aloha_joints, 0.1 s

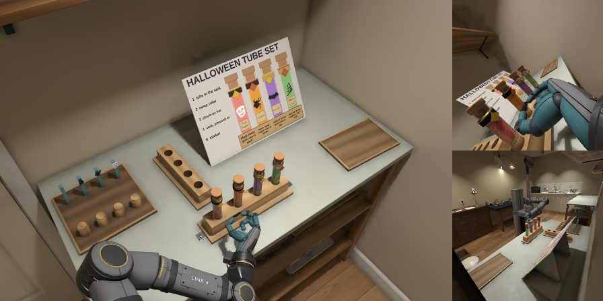R joints -5 83 -54 131 21 -87 148, 358 -351 106, 100 -10 -1, -10 -100 0, 12, tips 14 22 91, 14 55 92, 5 37 58. Torso joints 593. Base. Camera -73 -12 960, 55 -39 -74, -58 -82 0
[-0.080, 1.451, -0.945, 2.283, 0.367, -1.522, 2.588, 0.14, 0.014, 0.022, 0.091, 0.014, 0.055, 0.092, 0.005, 0.037, 0.058, 0.593, 0.000, 0.000, 0.000]

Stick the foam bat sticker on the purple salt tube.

[0.047, 1.511, -0.997, 2.173, 0.312, -1.530, 2.632, 0.11, 0.014, 0.022, 0.090, 0.015, 0.052, 0.091, 0.005, 0.037, 0.058, 0.593, 0.000, 0.000, 0.000]
